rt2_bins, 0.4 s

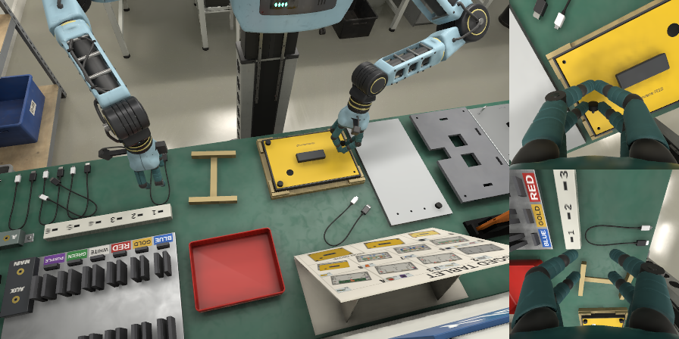R 364 -419 940, -1 0 -100, -100 1 1, 42, tips 19 -30 131, 19 29 131, -19 29 131, -19 -29 131. L 333 131 881, 23 -12 -97, -44 -90 0, 0, tips 19 6 130, 19 -5 131, -19 -15 131, -19 13 131. Base. Camera 797 -282 1631, -49 15 -86, 22 98 5

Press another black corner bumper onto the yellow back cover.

0 128 128 128 128 128 128 158 128 128 128 128 128 128 128 128 128 128 128 128 138 129 130 115 102 94 255 128 128 128 128 128 128 128 128 128 128 128 128 128 128 128
